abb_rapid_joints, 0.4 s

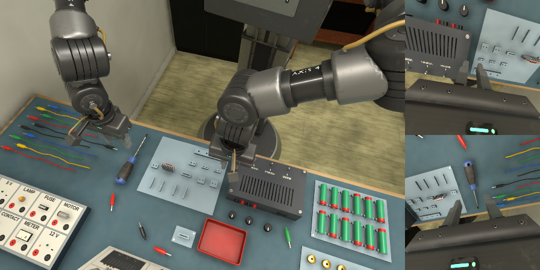R joints 101 14 -122 75 -64 18 -40, 614 -182 148, 0 0 -100, 20 -98 0, 52. L joints 100 12 -123 99 -58 5 7, 508 121 109, 0 0 -100, 20 -98 0, 19. Torso joints 780. Base. Camera 777 200 719, -45 -28 -85, -50 86 -2
T_ROB_R: MoveAbsJ [100.8,14.0,-122.3,74.7,-63.6,17.5,-39.9], vmax, fine, tool0;
T_ROB_R: g_MoveTo 51.6;
T_ROB_L: MoveAbsJ [100.1,11.9,-123.2,98.8,-57.9,5.2,6.9], vmax, fine, tool0;
T_ROB_L: g_MoveTo 18.9;
Set_torso [780.3];
Set_base [0.0,0.0,0.0];

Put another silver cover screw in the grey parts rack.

T_ROB_R: MoveAbsJ [100.9,14.1,-122.3,74.7,-63.7,17.6,-39.9], vmax, fine, tool0;
T_ROB_L: MoveAbsJ [100.4,13.2,-126.7,90.0,-55.7,10.1,-1.9], vmax, fine, tool0;
Set_torso [778.9];
